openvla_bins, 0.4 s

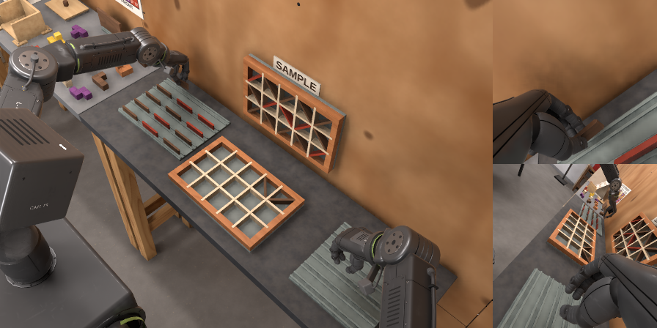R 194 196 956, -1 63 77, -57 -64 52, 14, tips 13 26 104, 20 53 105, 5 53 105, -9 33 55, -17 33 50. L -189 -241 1394, 0 62 78, -62 61 -49, 1, tips 12 -32 104, 20 -45 105, 5 -46 105, -8 -34 48, -18 -34 43. Base. Camera 995, 0 -63 -78

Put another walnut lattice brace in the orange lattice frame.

128 128 128 128 128 128 45 128 128 128 128 128 128 128 128 128 128 128 128 128 128 128 168 177 86 130 108 97 0 128 128 128 128 128 128 128 128 128 128 127 127 128 128 128 128 128 128
